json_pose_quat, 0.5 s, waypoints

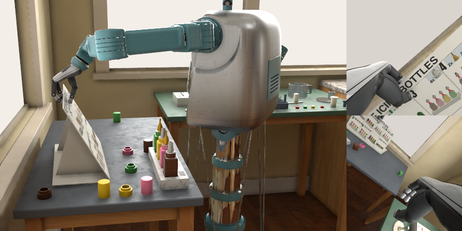R 299 -449 278, 0 0 -100, 87 50 1, 35, tips 16 22 124, 21 72 126, 4 72 125. L 510 372 247, 0 0 -100, -76 -65 0, 9, tips 14 -29 123, 21 -53 126, 3 -53 122. Base. Camera -503 1467 588, 44 -86 -26, -89 -46 1
{"right": {"position": [0.299, -0.449, 0.278], "rotation": [0.001, 0.502, 0.865, 0.002], "gripper": 0.035, "thumb": [0.016, 0.022, 0.124], "index": [0.021, 0.072, 0.126], "middle": [0.004, 0.072, 0.125]}, "left": {"position": [0.510, 0.372, 0.247], "rotation": [0.002, 0.910, -0.416, -0.001], "gripper": 0.009, "thumb": [0.014, -0.029, 0.123], "index": [0.021, -0.053, 0.126], "middle": [0.003, -0.053, 0.122]}, "base": [0.000, 0.000, 0.000]}

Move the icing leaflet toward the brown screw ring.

{"right": {"thumb": [0.016, 0.021, 0.124]}, "left": {"position": [0.509, 0.379, 0.295], "rotation": [-0.001, 0.905, -0.425, 0.000], "gripper": 0.057, "thumb": [0.015, -0.010, 0.124], "index": [0.021, -0.083, 0.124], "middle": [0.004, -0.082, 0.125]}}
